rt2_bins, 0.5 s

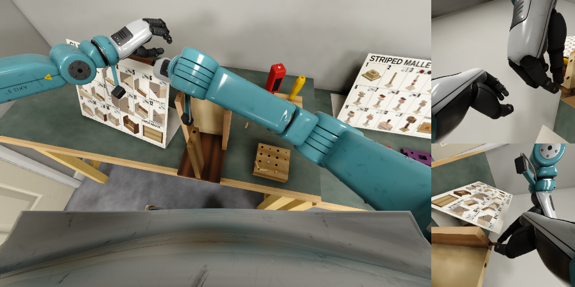R 498 98 1097, 59 -19 -78, 43 90 11, 0, tips 15 38 124, 16 56 126, 7 44 67. L 575 144 1149, 64 -42 -65, -33 62 -72, 21, tips 15 -29 124, 21 -65 126, 4 -65 126. Base. Head 0 62. Camera 95 0 1476, 47 0 -88, 0 -100 0

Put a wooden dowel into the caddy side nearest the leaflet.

0 128 128 124 128 128 128 255 128 128 128 128 128 128 128 128 128 128 128 128 128 128 128 199 128 128 128 128 128 128 128 128 128 128 128 128 128 128
